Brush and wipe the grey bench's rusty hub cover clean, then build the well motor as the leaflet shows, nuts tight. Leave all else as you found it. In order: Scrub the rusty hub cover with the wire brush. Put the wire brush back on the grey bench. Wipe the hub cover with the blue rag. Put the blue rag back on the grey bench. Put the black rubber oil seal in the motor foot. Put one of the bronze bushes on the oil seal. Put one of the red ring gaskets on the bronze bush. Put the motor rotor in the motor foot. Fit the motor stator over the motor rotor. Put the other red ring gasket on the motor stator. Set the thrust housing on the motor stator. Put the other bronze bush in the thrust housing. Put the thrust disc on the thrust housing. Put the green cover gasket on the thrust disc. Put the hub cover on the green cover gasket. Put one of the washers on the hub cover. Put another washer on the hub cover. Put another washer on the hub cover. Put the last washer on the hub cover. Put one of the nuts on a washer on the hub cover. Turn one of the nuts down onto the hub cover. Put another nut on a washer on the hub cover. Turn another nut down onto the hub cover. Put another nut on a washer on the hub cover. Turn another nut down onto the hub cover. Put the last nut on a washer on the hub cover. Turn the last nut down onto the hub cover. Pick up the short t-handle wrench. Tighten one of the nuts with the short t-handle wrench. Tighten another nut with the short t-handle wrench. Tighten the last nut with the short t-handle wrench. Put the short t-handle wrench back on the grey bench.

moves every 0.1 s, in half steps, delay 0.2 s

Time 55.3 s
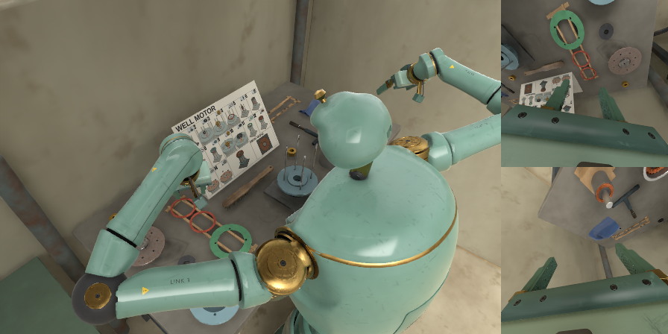C545 R636665518485578561403502474110e683629426 L464664393493594532403501474055e442635312

B500478510
B500473513
B500467515
B500462517
B501458519
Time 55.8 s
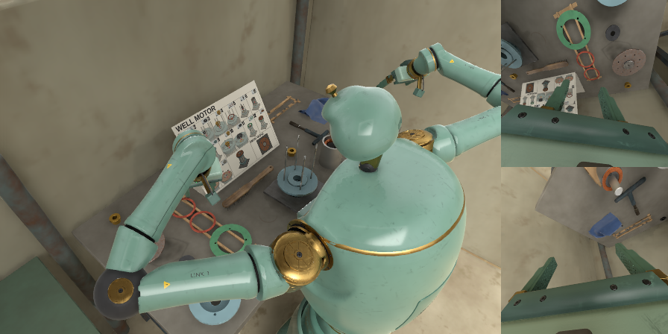C545 R639665528483578560404502471110e689629439 L472664396491594532405501470055e453635315

B501454521
B501450523
B500448524
L503498500 B500445526
B501443526
